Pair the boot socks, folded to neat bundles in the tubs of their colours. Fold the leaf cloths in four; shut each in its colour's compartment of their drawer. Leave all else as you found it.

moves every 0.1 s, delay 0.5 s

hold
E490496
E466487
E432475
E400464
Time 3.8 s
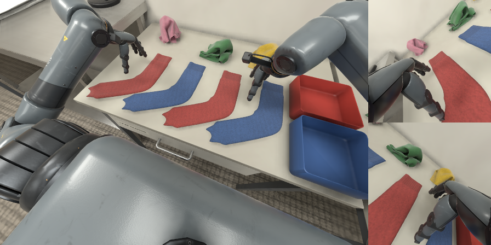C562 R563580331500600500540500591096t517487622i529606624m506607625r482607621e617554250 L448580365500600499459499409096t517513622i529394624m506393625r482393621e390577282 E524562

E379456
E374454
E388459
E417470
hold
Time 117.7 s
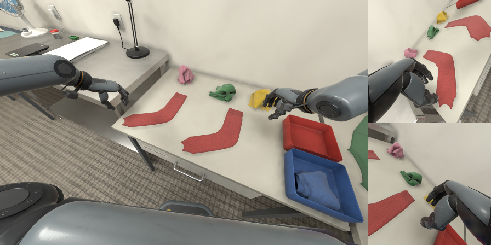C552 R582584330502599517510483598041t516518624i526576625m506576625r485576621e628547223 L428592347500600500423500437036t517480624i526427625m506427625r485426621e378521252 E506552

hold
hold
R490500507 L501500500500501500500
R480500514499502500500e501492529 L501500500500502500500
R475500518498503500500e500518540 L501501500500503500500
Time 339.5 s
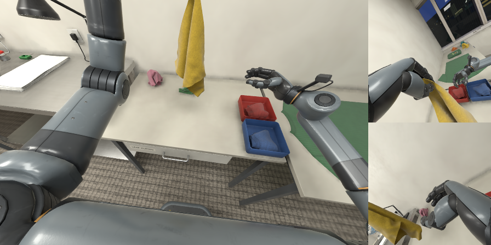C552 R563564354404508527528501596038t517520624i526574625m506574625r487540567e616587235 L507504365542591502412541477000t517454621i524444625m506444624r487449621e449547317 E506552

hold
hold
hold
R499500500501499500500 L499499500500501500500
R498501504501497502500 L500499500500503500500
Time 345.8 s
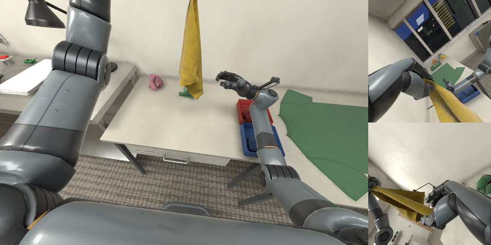C552 R542573364408473470469500595034t517521624i526572625m506572625r487540567e575603272 L506507365540591495410540515000t517454621i524444625m506444624r487449621e442534317 E506552

R500502491501512497500 L499503500507485505500
R499502492500510498500 L499503501508485507500
R499503492500509499500 L499503502508485508500
R498503492500509499500 L500503502508486509500
R498503492500509499500 L500504503508486510500
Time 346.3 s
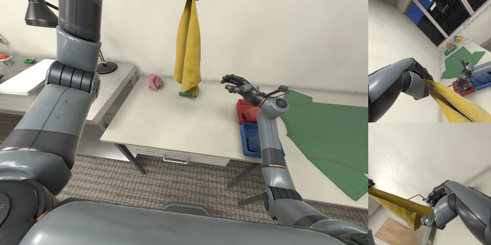C552 R545575360402481496496500600034t517521624i526572625m506572625r487540567e576612257 L504509367535592518408537490000t517454621i524444625m506444624r487449621e431543315 E506552

R498503492500508499500e500504481 L500504503508486510500
R497503492500508500500e502503480 L500503503508487509500
R496503492500509500500 L501503503508487509500
R495503492500509499500 L501504504508486509500
R495503492499508499500 L501504504509486509500
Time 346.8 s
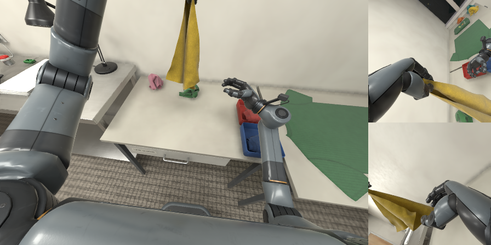C552 R544576356402485515515500599034t517521624i526572625m506572625r487540567e573616245 L503511368514591539409527469000t517454621i524444625m506444624r487449621e427543314 E506552

R494504493499508499500e500501482 L501504505508486510500
R494504494500508499500e503500483 L501504504507488509500
R494503494500507499500e503500485 L501504504506490507500
R495502495500505500500e500500489 L501503503505492505500
R496501496500503500500 L500502502504494504500
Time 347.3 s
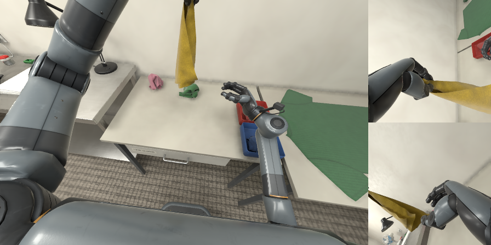C552 R542578352406486531531500595034t517521624i526572625m506572625r487540567e572618234 L503513371487585552416518449000t517453620i524444625m506444624r487449621e427539314 E506552

R498501498
L500500500501499501500
hold
hold
hold
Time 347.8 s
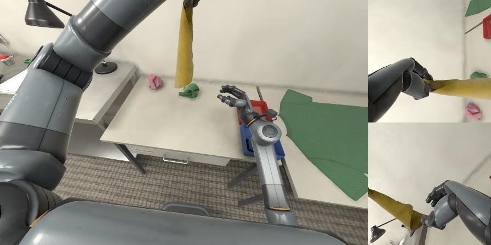C552 R539579349410488542543500590034t517521624i526572625m506572625r487540567e572619226 L502514373465575556425514435000t517453620i524444625m506444624r487449621e430535315 E506552

hold
hold
hold
hold
hold
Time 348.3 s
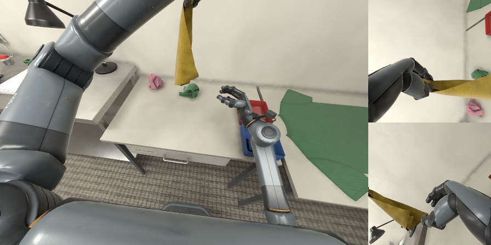C552 R539579349410488543543500590034t517521624i526572625m506572625r487540567e572619225 L502514373463574557426514434000t517453620i524444625m506444624r487449621e431534315 E506552

hold
hold
hold
hold
hold
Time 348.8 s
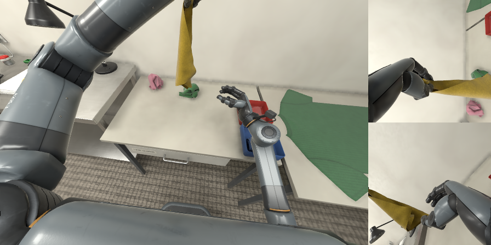C552 R539579349410488543543500590034t517521624i526572625m506572625r487540567e572619225 L502514373463574557426514434000t517453620i524444625m506444624r487449621e431534315 E506552

hold
hold
hold
hold
hold
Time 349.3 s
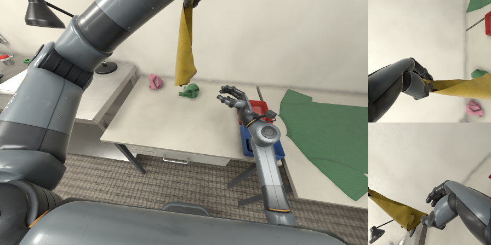C552 R539579349410488543543500590034t517521624i526572625m506572625r487540567e572619225 L502514373463574557426513434000t517453620i524444625m506444624r487449621e431534315 E506552

hold
hold
hold
hold
hold
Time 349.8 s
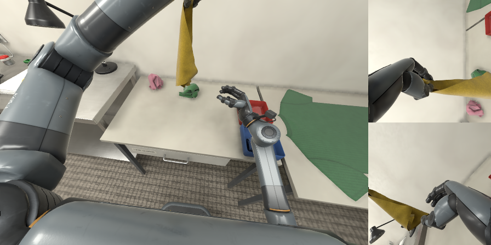C552 R539579349410488543543500590034t517521624i526572625m506572625r487540567e572619225 L502514373463574557426513434000t517453620i524444625m506444624r487449621e431534315 E506552

hold
hold
hold
hold
hold
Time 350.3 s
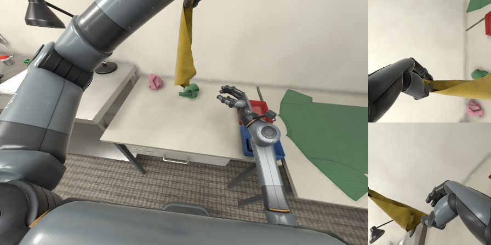C552 R539579349410488543543500590034t517521624i526572625m506572625r487540567e572619225 L502514373463574557426513434000t517453620i524444625m506444624r487449621e431534315 E506552

hold
hold
hold
hold
hold
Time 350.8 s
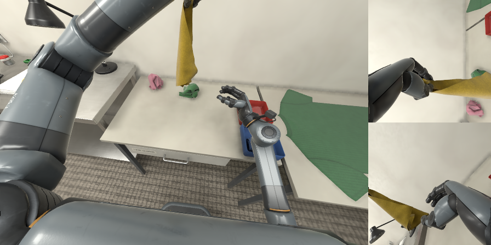C552 R539579349410488543543500590034t517521624i526572625m506572625r487540567e572619225 L502514373463574557426513434000t517453620i524444625m506444624r487449621e431534315 E506552

hold
hold
hold
hold
hold
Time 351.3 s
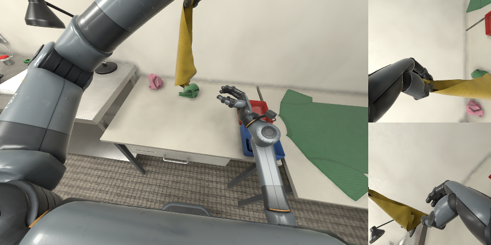C552 R539579349410488543543500590034t517521624i526572625m506572625r487540567e572619225 L502514373463574557426513434000t517453620i524444625m506444624r487449621e431534315 E506552

hold
hold
hold
hold
hold
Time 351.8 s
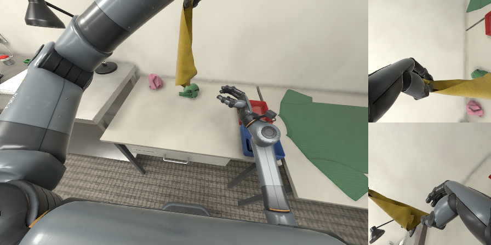C552 R539579349410488543543500590034t517521624i526572625m506572625r487540567e572619225 L502514373463574557426513434000t517453620i524444625m506444624r487449621e431534315 E506552

hold
L500499500498502498500
L499499500496504495500
L498499500494506492500
L498499500493508489500
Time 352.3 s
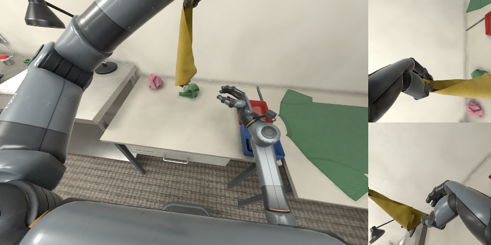C552 R539579349410488543543500590034t517521624i526572625m506572625r487540567e572619225 L502514373463574557426513434000t517453620i524444625m506444624r487449621e431534315 E506552

L498499500493508488500
L499499500493508489500
L499499500493509489500
L499499500493509489500
L499500500493508490500
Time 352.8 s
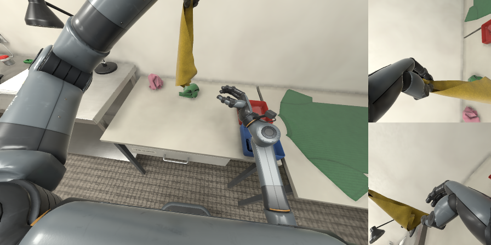C552 R539579349410488543543500590034t517521624i526572625m506572625r487540567e572619225 L502514373474580554423516439000t517453620i524444625m506444624r487449621e429536315 E506552

L499500500494507491500
L499499500495505493500
L499499500497503495500
L500499500499502497500
hold
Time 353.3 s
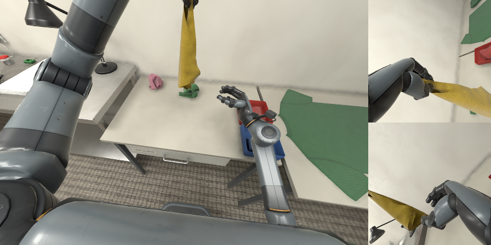C552 R539579349410488543543500590034t517521624i526572625m506572625r487540567e572619225 L502514373500590544418525449000t516453620i524444625m506444624r487449621e427542314 E506552

hold
hold
hold
hold
hold
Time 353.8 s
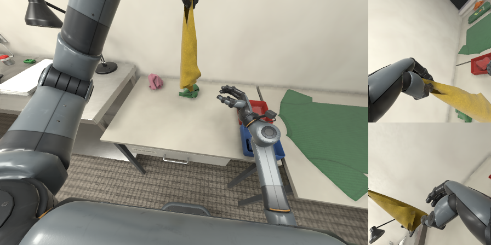C552 R539579349410488543543500590034t517521624i526572625m506572625r487540567e572619225 L503514373512592538417530453000t516453620i524444625m506444624r487449621e426545314 E506552

hold
hold
hold
hold
hold
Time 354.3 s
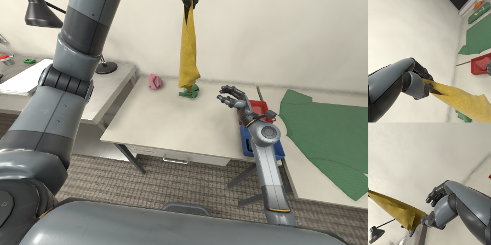C552 R539579349410488543543500590034t517521624i526572625m506572625r487540567e572619225 L503514373512592538417530453000t516453620i524444625m506444624r487449621e426545314 E506552

hold
hold
hold
hold
hold
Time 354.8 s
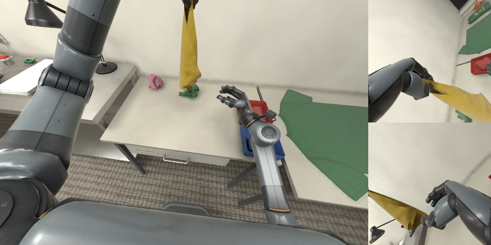C552 R539579349410488543543500590034t517521624i526572625m506572625r487540567e572619225 L503514373512592538417530453000t516453620i524444625m506444624r487449621e426545314 E506552

hold
hold
hold
hold
hold
